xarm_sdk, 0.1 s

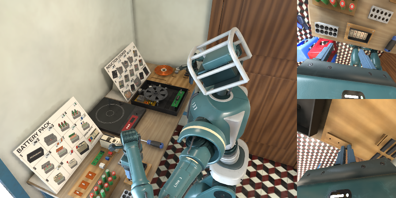R 301 -606 839, 0 0 -100, 66 -75 0, 8. L 312 312 970, 0 -1 -100, 1 -100 1, 80. Base. Camera -23 805 1856, 34 -69 -64, -91 -41 -4
right.set_servo_cartesian([300.9, -605.6, 839.4, -179.9, 0.2, 41.4])
right.set_gripper_position(60)
left.set_servo_cartesian([312.3, 312.2, 970.0, 179.7, 0.0, 0.4])
left.set_gripper_position(618)
base.move(0.0, 0.0, 0.0)

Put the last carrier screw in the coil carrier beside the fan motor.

right.set_servo_cartesian([303.1, -603.9, 871.1, -180.0, -0.1, 42.2])
right.set_gripper_position(0)
left.set_servo_cartesian([312.2, 312.4, 970.0, 179.6, 0.0, 0.4])
